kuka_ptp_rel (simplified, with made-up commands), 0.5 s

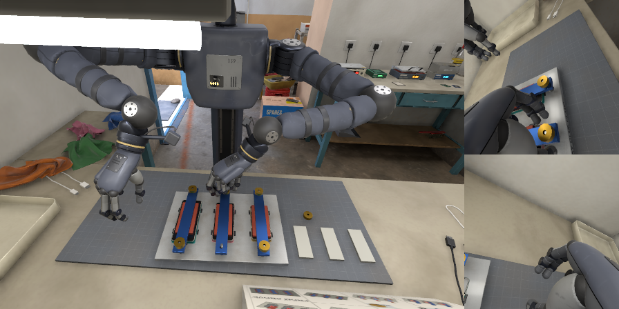R joints 106 39 -117 108 58 -74 102, 573 -188 125, 1 0 -100, 92 -40 1, 38, tips 15 20 124, 23 73 125, 7 73 125, -10 40 66, -22 39 60. L joints 79 41 -95 115 73 -46 7, 441 27 63, 0 0 -100, -33 95 0, 39, tips 14 -19 124, 24 -73 125, 6 -73 125, -10 -40 66, -21 -39 60. Torso joints 655. Base. Camera 899 58 533, -80 -2 -60, -4 100 2

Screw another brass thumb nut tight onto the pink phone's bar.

L: PTP_REL {A1 0.09, A2 0.43, A3 -0.01, A4 0.19, A5 0.74, A6 0.06, A7 -1.03}
L: GRIP(28.8)
L: SET_thumb({thumb_x -0.1, thumb_y -4.0, thumb_z 0.0})
L: SET_index({index_x 0.0, index_y 6.0, index_z 0.1})
L: SET_middle({middle_x 0.0, middle_y 5.6, middle_z 0.1})
